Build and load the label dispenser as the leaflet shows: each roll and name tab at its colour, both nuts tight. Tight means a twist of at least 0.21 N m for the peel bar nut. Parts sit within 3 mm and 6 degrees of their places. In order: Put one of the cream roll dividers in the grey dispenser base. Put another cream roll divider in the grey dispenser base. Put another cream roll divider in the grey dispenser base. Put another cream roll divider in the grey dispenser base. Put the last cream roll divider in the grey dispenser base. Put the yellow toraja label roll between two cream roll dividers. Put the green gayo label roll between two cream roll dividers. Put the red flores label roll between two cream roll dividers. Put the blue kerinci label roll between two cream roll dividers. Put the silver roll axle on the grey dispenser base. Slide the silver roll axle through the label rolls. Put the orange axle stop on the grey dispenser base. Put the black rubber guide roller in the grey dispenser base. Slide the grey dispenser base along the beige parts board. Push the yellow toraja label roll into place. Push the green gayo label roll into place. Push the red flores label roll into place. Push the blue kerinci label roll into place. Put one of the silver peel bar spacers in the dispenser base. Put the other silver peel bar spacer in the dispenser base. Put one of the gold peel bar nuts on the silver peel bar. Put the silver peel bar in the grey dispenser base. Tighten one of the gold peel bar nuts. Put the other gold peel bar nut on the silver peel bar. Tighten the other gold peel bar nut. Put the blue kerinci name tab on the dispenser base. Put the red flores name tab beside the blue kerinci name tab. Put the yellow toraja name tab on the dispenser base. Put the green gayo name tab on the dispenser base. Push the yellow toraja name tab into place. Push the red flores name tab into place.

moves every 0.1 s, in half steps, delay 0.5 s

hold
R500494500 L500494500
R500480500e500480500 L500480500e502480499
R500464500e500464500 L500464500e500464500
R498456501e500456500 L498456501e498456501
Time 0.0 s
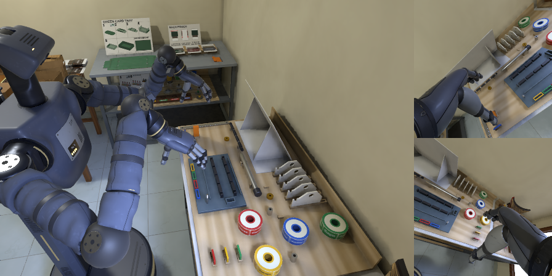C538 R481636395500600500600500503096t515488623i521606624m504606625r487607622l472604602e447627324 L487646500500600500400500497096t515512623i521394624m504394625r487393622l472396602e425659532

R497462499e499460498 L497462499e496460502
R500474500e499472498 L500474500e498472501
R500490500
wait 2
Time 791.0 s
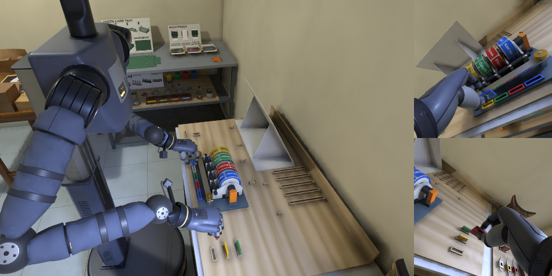C538 R505681366527596506595473513000t516539624i516556625m507545563r490543556l478542551e399628322 L484699455521598505405521479000t515462623i516445624m507455563r490458556l478458551e396661508

L508518477e538502497
L509520485e530500499
L507518491e525500503
L504512494
hold
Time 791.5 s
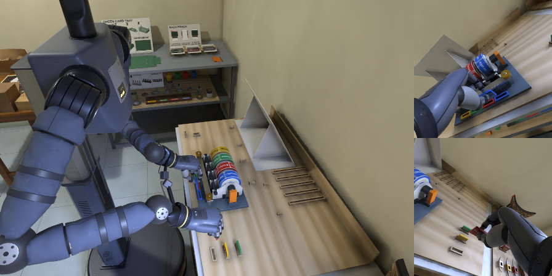C538 R505681366527596506595473513000t516539624i517555625m507545563r490543556l478542551e399628322 L488700432521598505405522479000t515462623i516445624m507455563r490458556l478458551e408663491

hold
hold
hold
hold
L503504501e514502507
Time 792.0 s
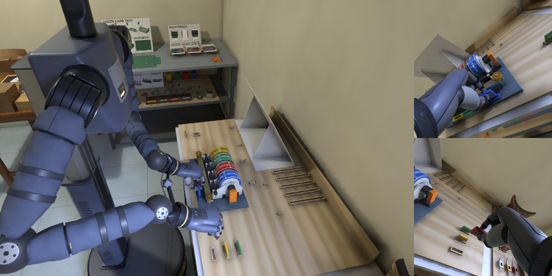C538 R505681366527596506595473513000t516539624i517555625m507545563r490543556l478542551e399628322 L490704428521598505405522479000t515462623i516445624m507455563r490458556l478458551e415664491

L503506501e522502512
L503506503
L503504503e518500508
L501504502
L500504500
hold
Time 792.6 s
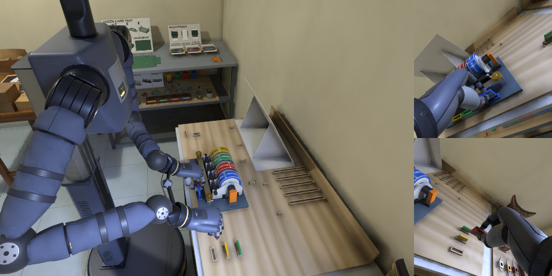C538 R505681366527596506595473513000t516539624i517555625m507545563r490543556l478542551e399628322 L490705428521598504405522479000t515462623i516445624m507455563r490458556l478458551e416664492

hold
hold
hold
hold
hold
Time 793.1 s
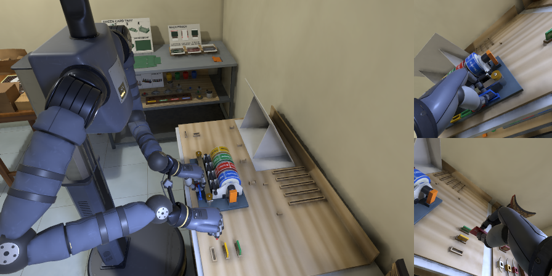C538 R505681366527596506595473513000t516539624i517555625m507545563r490543556l478542551e399628322 L491706428521598504405521479000t515462623i516445624m507455563r490458556l478458551e420664494

hold
L498500501
L498502501
hold
L501502502
hold
L500502500
hold
L497502499
L498504501
hold
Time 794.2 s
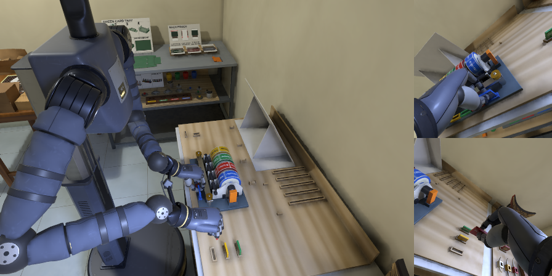C538 R505681366527596506595473513000t516539624i517555625m507545563r490543556l478542551e399628322 L491706428521598504405521479000t515462623i516445624m507455563r490458556l478458551e420664494

L501504502
L499504503
hold
Rt502511497i501491497
hold
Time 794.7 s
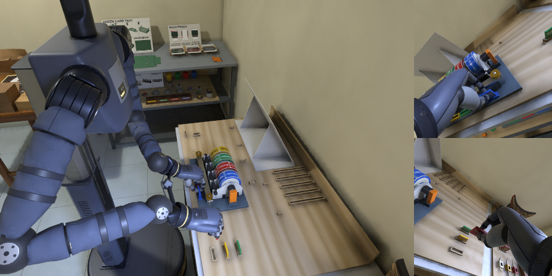C538 R505681366527596506595473513000t516539624i517555625m507545563r490543556l478542551e399628322 L491707428521598504405521479000t515462623i516445624m507455563r490458556l478458551e419664494

hold
L500500500
L500502500
hold
L500502500
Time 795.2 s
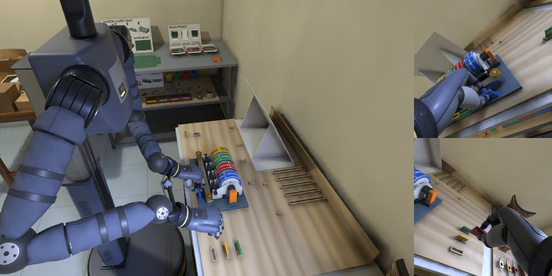C538 R505681366527596506595473513000t516539624i517555625m507545563r490543556l478542551e399628322 L490708429521598504405521479000t515462623i516445624m507455563r490458556l478458551e419664494

L502502499
L502502499
L500502500
L500502500
L500502500
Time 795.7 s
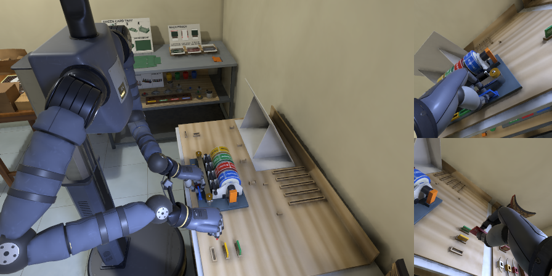C538 R505681366527596506595473513000t516539624i516555625m507545563r490543556l478542551e399628322 L490708429521598504405521479000t515462623i516445624m507455563r490458556l478458551e419664494

L500502500
L500504500
hold
L500500500
hold
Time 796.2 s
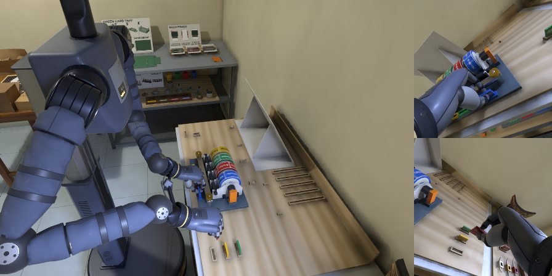C538 R505681366527596506595473513000t516539624i516555625m507545563r490543556l478542551e399628322 L491709428521598504405522479000t515462623i516445624m507455563r490458556l478458551e419664494

hold
hold
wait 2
Lt501495498i501505498
L498498501t500499500i500501500
Lt500501500i500499500
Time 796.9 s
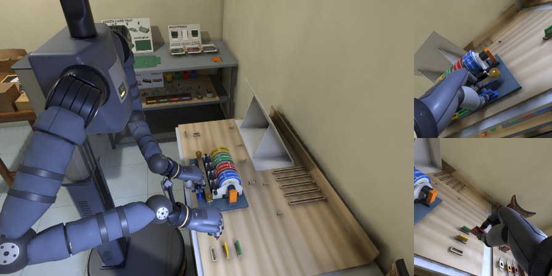C538 R505681366527596506595473513000t516539624i516555625m507545563r490543556l478542551e399628322 L491709428521598504405521479000t515462623i516445624m507455563r490458556l478458551e419664494

L498500501t500502500i500498500
L498498501t500503500i499496500
L498494501t500503500
L498490501t500503500i499496500m500500502r500501502l500501501
L498488501t500504500i499496500m500502504r500501504
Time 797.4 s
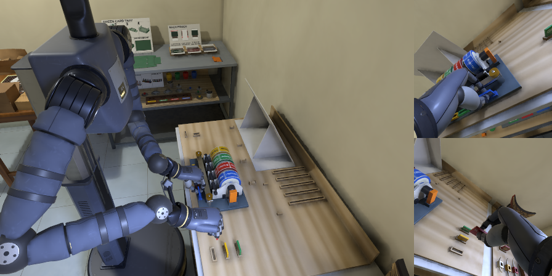C538 R505681366527596506595473513000t516539624i516555625m507545563r490543556l478542551e399628322 L490709428521598504405521479000t515463623i516445625m507455563r490458556l478458551e419664494

L498484501t500503501i499496501m500503505l500502505
L500482500t500503501m500501506r500501506l500501504
L500488500
Lm500500503r500501505l501500502
Lm500500502r500500502
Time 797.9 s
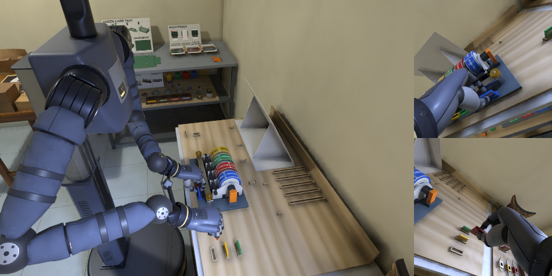C538 R505681366527596506595473513000t516539624i516555625m507545563r490543556l478542551e399628322 L490707428521598504405521479004t515467623i516440624m507455564r490458557l478459552e419664494

Lm500500502r500500502l500500502
Lm500500502l500500502
L500498500
L499490503m499499502
L499480503l500500501
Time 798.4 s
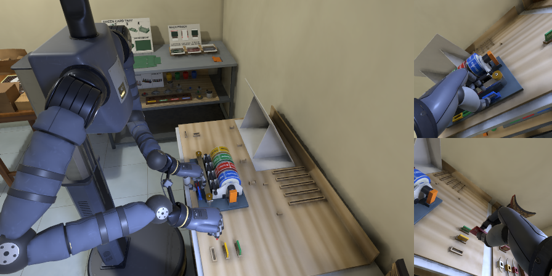C538 R505681366527596506595473513000t516539624i516555625m507545563r490543556l478542551e399628322 L490704428521598504405521479009t515470624i515436626m507457571r490460565l479460557e419664494

L496464506
L493454514
L489456537
R499500503 L487466559e489502552
R496502512 L488476581501500502500
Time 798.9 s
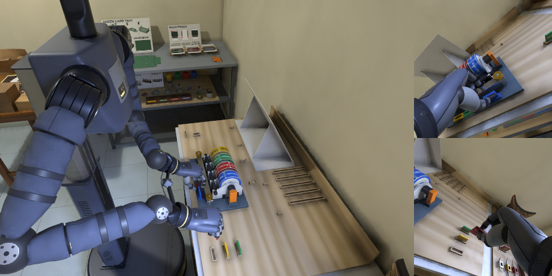C538 R505681366527596506595473513000t516539624i516555625m507545563r490543556l478542551e399628322 L490703429521598504405521479009t515470624i515436626m506457574r490460566l479461559e419664494

R492504529 L487482596500502504500
R487508548 L484484604500502504500
R485510564 L482484605e477480598
R484514571 L483486602501502502500
R482516572 L485488601500502504500
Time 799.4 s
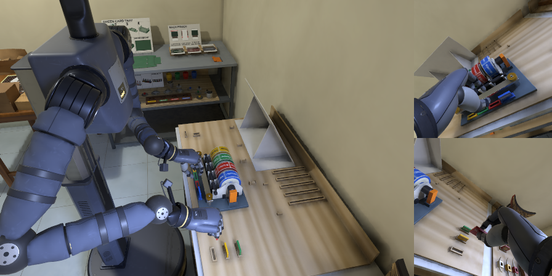C538 R504681366527596506595473513000t516539624i516555625m507545563r490543556l478542551e399628322 L487693438521598504405521479009t515470624i515436626m506456574r490460566l478461559e416664500

R479518571 L482488598e476456599
R479518569 L479486597500502504500
R480518568 L481486596
R479518571501500502500 L483486596
R479516571t501511496 L485486595502500504500e487414596
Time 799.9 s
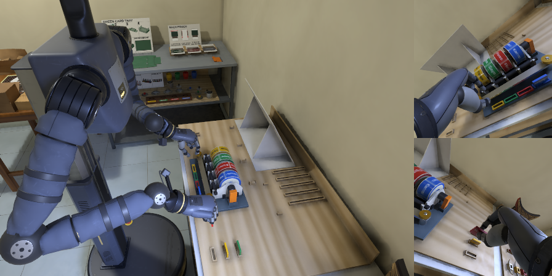C538 R501684381527596506595473513000t516539624i516555625m507545563r490543556l478542551e396638332 L483689465518598504404518481009t515470624i515436626m506456574r490460566l478461559e410660525

R479516569 L485488590500500504500
R480514568e487520559 L487490585500500504500
R484512567 L487490579
R487508564 L488490576499500503500
R489508563 L490490575500500504500
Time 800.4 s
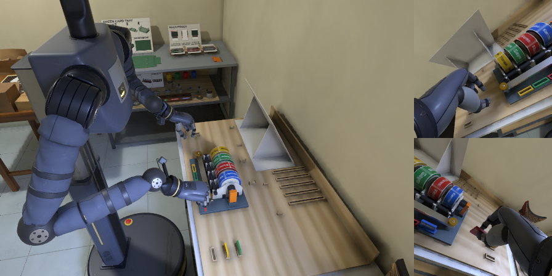C538 R495689400526596506596473513000t516539624i516555625m507545563r490543556l478542551e392649349 L478685491515599503403515482009t515470624i515436626m506456574r490460566l478461560e403645552

R490510565e507514538 L490486575
R492512566e524514516 L488484572501500502500
R493514561e533514508 L490490554499500503500
R491514558e533514506 L492496538
R491514551e532512504 L496498521501500502500
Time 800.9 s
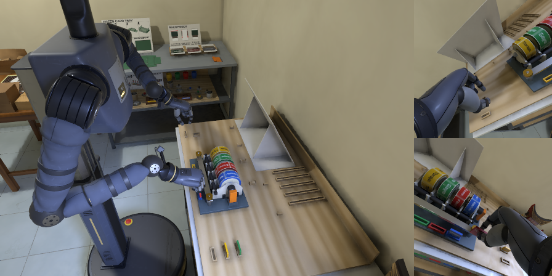C538 R491692418526596506596473513000t516539624i516556625m507545563r490543556l478542551e388654366 L474682513512599502402512482009t515470624i515436626m506456574r490460566l478461560e402617573

R491516542e529510503
R494520528e522508502
R496524517e518504497
R497524510e517502493
R499522503
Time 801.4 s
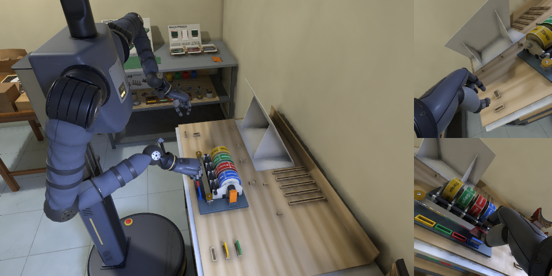C538 R488696435526596506596473513000t516539624i516556625m507545563r490543556l478542551e393658372 L471680528509600502402510482009t515470624i515436626m506456574r490460566l478461560e413588582

R500520500e508502493
R499520498
R499516498
R500512500
hold
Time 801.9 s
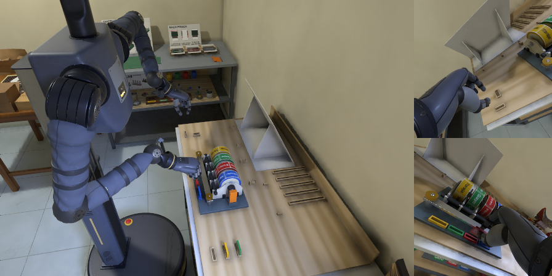C538 R487702440526596506596473513000t516539624i516556625m507545563r490543556l478542551e399660372 L471680529509600502402509482009t515470624i515436626m506456574r490460566l478461560e414586582

hold
hold
hold
hold
R502500499498498501500
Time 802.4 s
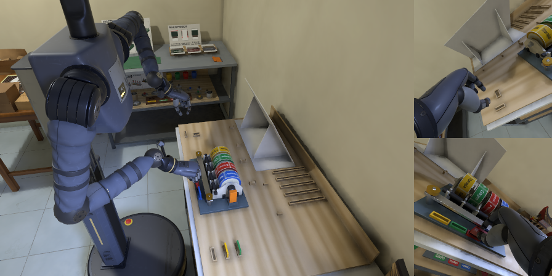C538 R487706440526596506596474513000t516539624i516556625m507545563r490543556l478542551e400660371 L471680529509600502402509482009t515470624i515436626m506456574r490460566l478461560e414586582

R502502499
R503502501496498502500
R503502501
R503502501498500501500
R504502500499500503500
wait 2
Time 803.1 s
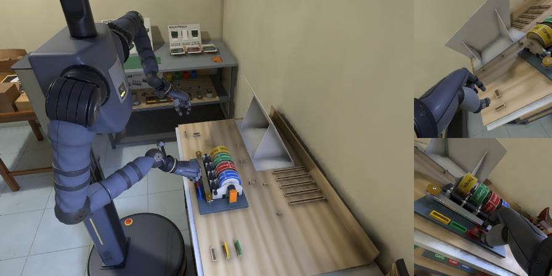C538 R487706440525597505596474514000t516539624i516556625m507545563r490543556l478542551e400660371 L471680529509600502402509482009t515470624i515436626m506456574r490460566l478461560e414586582

hold
hold
hold
R497500499
hold
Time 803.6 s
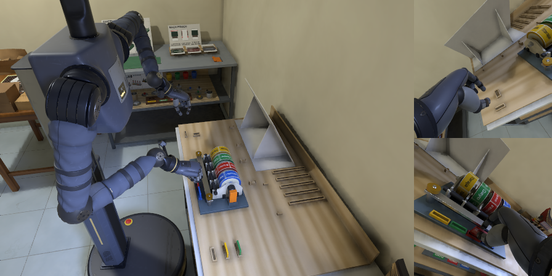C538 R488707441524597504596476515000t516539624i516556625m507545563r490543556l478542551e402661372 L471680529509600502402509482009t515470624i515436626m506456574r490460566l478461560e414586582

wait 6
R500502500
R500504500
R500504500
hold
R498502501
R498502501
R498504501
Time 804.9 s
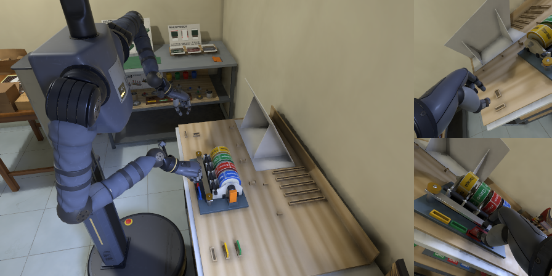C538 R488707440524597504596476515000t516539624i516556625m507545563r490543556l478542551e402661372 L471680529509600502402509482009t515470624i515436626m506456574r490460566l478461560e414586582

hold
R500504500
hold
R500502500
hold
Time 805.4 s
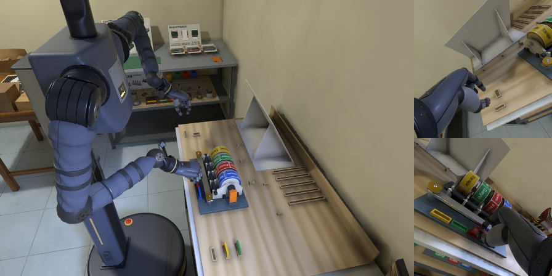C538 R488707441524597504596476515000t516539624i516556625m507545563r490543556l478542551e401661372 L471680529509600502402509482009t515470624i515436626m506456574r490460566l478461560e414586582

hold
R500500500
hold
hold
hold
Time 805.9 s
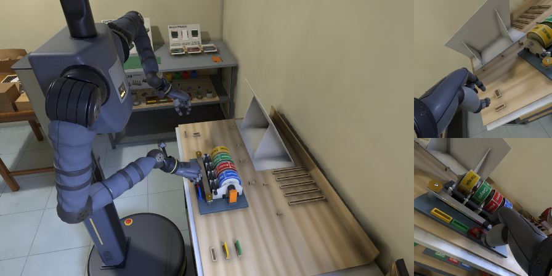C538 R488708441524597504596476515000t516539624i516556625m507545563r490543556l478542551e401661372 L471680529509600502402509482009t515470624i515436626m506456574r490460566l478461560e414586582

R500502500
hold
R499502498
R499502498t501510497i502489496
hold
R502504499
R502504499
R500504500
hold
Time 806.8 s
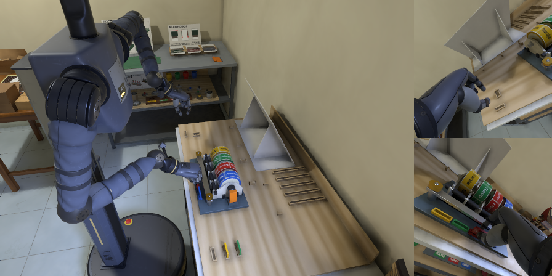C538 R488709441524597504596476515000t515539624i516556625m507545563r490543556l478542551e401661372 L471680529509600502402509482009t515470624i515436626m506456574r490460566l478461560e414586582

R500500500
hold
hold
hold
hold
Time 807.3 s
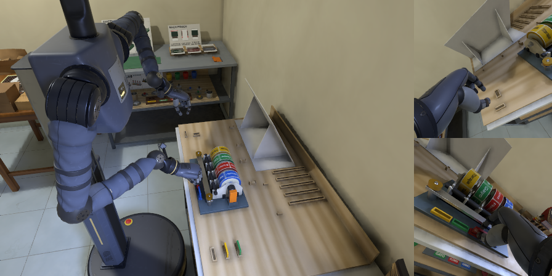C538 R488709441524597504596476515000t515539624i516555625m507545563r490543556l478542551e402661372 L471680529509600502402509482009t515470624i515436626m506456574r490460566l478461560e414586582

hold
R500500500t501509497i501492497
Rt500503499i500497499
R497500499t500499500i500501500
Rt500498500i500502500
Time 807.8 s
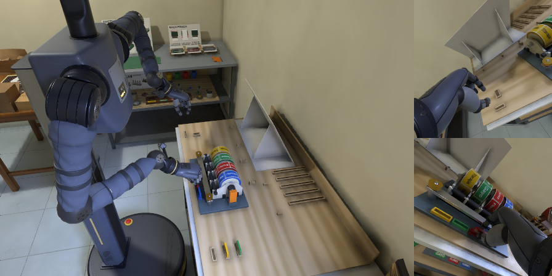C538 R488709441524597504596476515000t515539624i516555625m507545563r490543556l478542551e402661372 L471680529509600502402509482009t515470624i515436626m506456574r490460566l478461560e414586582

R497498499t500497500i500503500
R497496499t500496500i500504500
R500492500t500494500i499506500m500500502r500498503l500500502
R500488500t500495500m500499507r500498506l501498505
R501482502i499502500m500499505r500499504l500498503
R498482501m499499507r500501505l501498505
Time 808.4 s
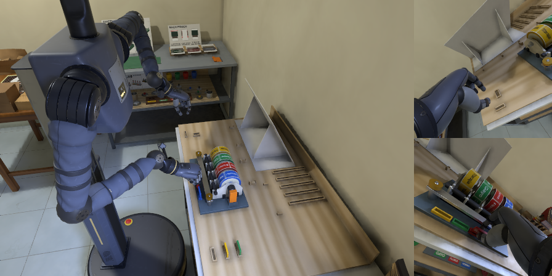C538 R488709440524597504596476515000t515537625i516557625m507545563r490543556l478542551e401661372 L471680529509600502402509482009t515470624i515436626m506456574r490460566l478461560e414586582

R498486501m499500505r500500505l500499504
Rm500500505r500499505l501499504
Rl500500502
Rm500500502
Rt500497500i500503500
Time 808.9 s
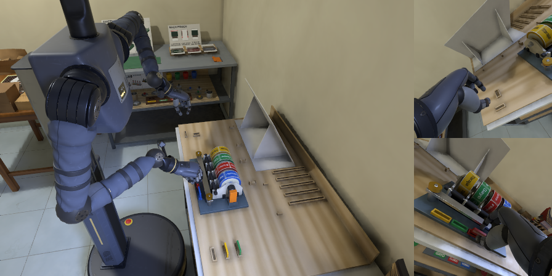C538 R487707440524597504596476515007t515531624i515564625m507544568r490541560l478540555e401661372 L471680529509600502402509482009t515470624i515436626m506456574r490460566l478461560e414586582

R501492497
R500482496i500502500
R501470493
R503462486
R508466467
R511476443
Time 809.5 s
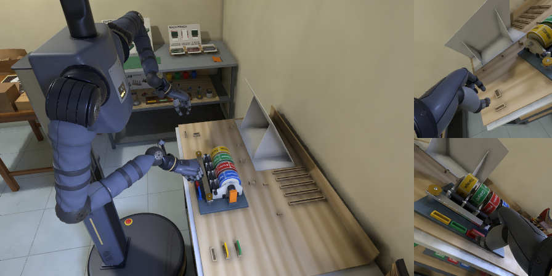C538 R487705441524597504596476515009t515529624i515564625m506543574r490540566l479539559e401660372 L471680529509600502402509482009t515470624i515436626m506456574r490460566l478461560e414586582

R515488420500498500500e512480424
R518494406501498502500
R520496401501498502500
R521496403
R522498405498498501500
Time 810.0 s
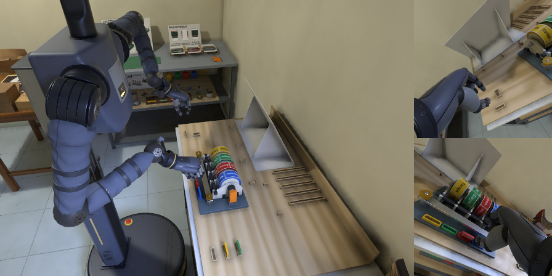C538 R488697435524597504596476515011t515528624i515565625m506543574r490540566l479539559e401660369 L471680529509600502402509482009t515470624i515436626m506456574r490460566l478461560e414586582

R524500406498498501500e521448418
R531502412
R538506418
R544508424
R545508425
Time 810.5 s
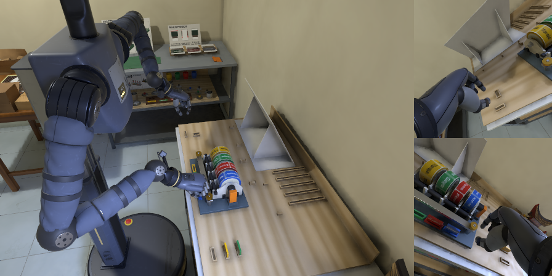C538 R493695410523597505596477516011t515528624i515565625m506543574r490540566l479539559e403652347 L471680529509600502402509482009t515470624i515436626m506456574r490460566l478461560e414586582

R545510425
R546512427
R542514433
R537514442
R525518460
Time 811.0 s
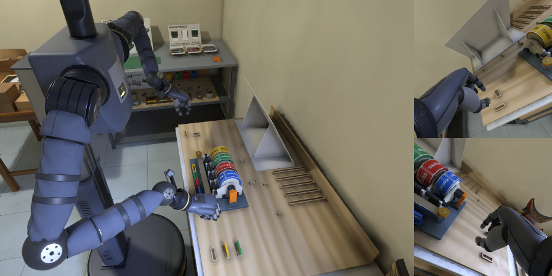C538 R503697388523597504596477517011t515528624i515565625m506543574r490540566l479539559e409640330 L471680529509600502402509482009t515470624i515436626m506456574r490460566l478461560e414586582

R512524478
R502528488
R500528494
R498522496
R499516498
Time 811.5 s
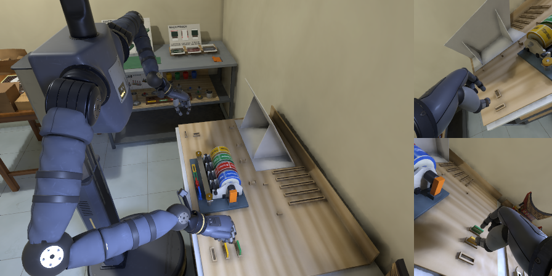C538 R514700370523597504596477517011t515528624i515565625m506543574r490540566l479539559e417632322 L471680529509600502402509482009t515470624i515436626m506456574r490460566l478461560e414586582

R499508498
hold
R500500500
hold
hold
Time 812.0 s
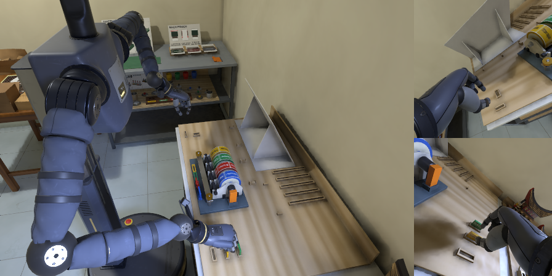C538 R515707368523597504596477517011t515528624i515565625m506543574r490540566l479539559e417634323 L471680529509600502402509482009t515470624i515436626m506456574r490460566l478461560e414586582

hold
R500502500
R500506500
R498510501
R498512501
R497512499
R497512499
R498510501
R500508500
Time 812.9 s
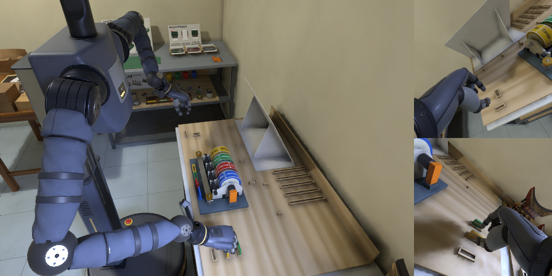C538 R515708368523597504596477517011t515528624i515565625m506543574r490540566l479539559e417635324 L471680529509600502402509482009t515470624i515436626m506456574r490460566l478461560e414586582

R502508499
R502506499
R500504500
hold
hold
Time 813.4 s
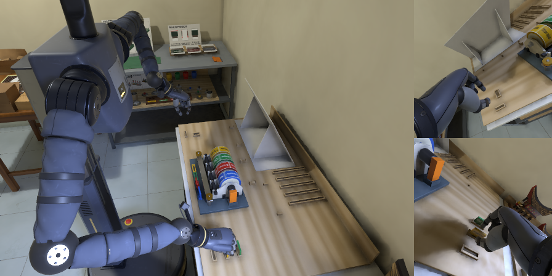C538 R514711368523597504596477517011t515528624i515565625m506543574r490540566l479539559e416637326 L471680529509600502402509482009t515470624i515436626m506456574r490460566l478461560e414586582

hold
hold
hold
hold
Rt500506500i500496500
